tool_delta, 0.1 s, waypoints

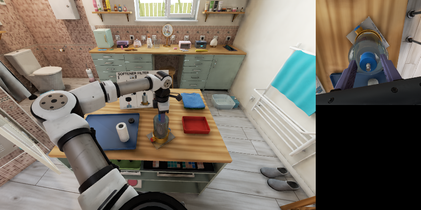R 19 465 456, 0 100 0, 18 0 -98, 50. Base. Head -6 40. Camera 657, 0 64 77, 100 0 0

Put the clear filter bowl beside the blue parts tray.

R500500504500501502501 B500500500 E499500
